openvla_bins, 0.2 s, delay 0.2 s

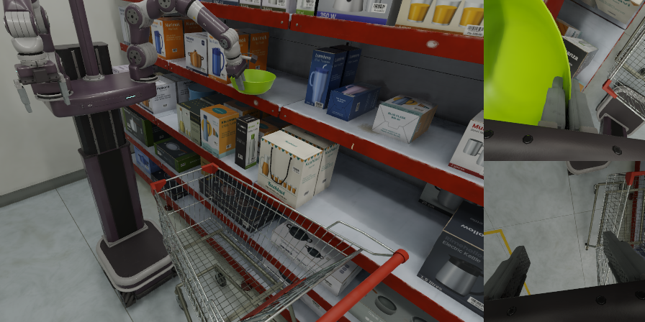R -603 -178 895, -4 85 53, 74 -33 59, 94. L 2 -336 1295, 24 65 72, -47 73 -50, 7. Camera 1696, 4 -85 -53

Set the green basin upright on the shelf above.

128 128 128 128 128 128 255 139 121 141 128 131 129 0
